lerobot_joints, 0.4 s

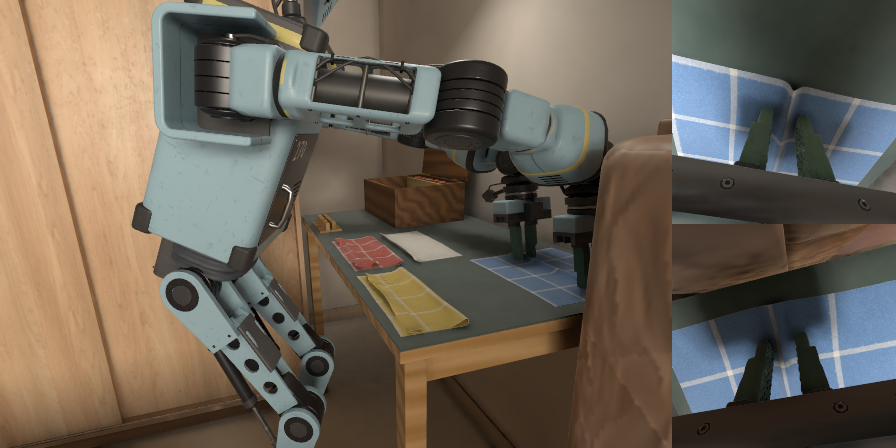R joints 106 9 -106 47 -94 74 -68, 643 -151 795, 6 -16 -98, -94 -34 0, 23. L joints 101 7 -96 61 85 -66 -15, 587 2 795, 6 -17 -98, 94 34 0, 23. Torso joints 425. Base. Camera 270 -787 1073, -12 96 -24, 99 11 -6
{"right_j1.pos": 105.6, "right_j2.pos": 9.1, "right_j3.pos": -106.4, "right_j4.pos": 47.5, "right_j5.pos": -94.3, "right_j6.pos": 74.5, "right_j7.pos": -68.4, "right_grip.pos": 20, "left_j1.pos": 100.9, "left_j2.pos": 7.5, "left_j3.pos": -96.3, "left_j4.pos": 61.2, "left_j5.pos": 84.6, "left_j6.pos": -66.4, "left_j7.pos": -15.4, "left_grip.pos": 21, "t1.pos": 424.5, "forward.pos": 0.0, "left.pos": 0.0, "turn_left.pos": 0.0}

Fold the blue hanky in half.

{"right_j1.pos": 105.5, "right_j2.pos": 9.1, "right_j3.pos": -106.4, "right_j4.pos": 47.4, "right_j5.pos": -94.3, "right_j6.pos": 74.3, "right_j7.pos": -68.4, "right_grip.pos": 16, "left_j1.pos": 100.8, "left_j2.pos": 7.0, "left_j3.pos": -96.5, "left_j4.pos": 60.6, "left_j5.pos": 84.4, "left_j6.pos": -66.6, "left_j7.pos": -15.5, "left_grip.pos": 15, "t1.pos": 424.3, "forward.pos": 0.1, "left.pos": 0.1, "turn_left.pos": 0.0}
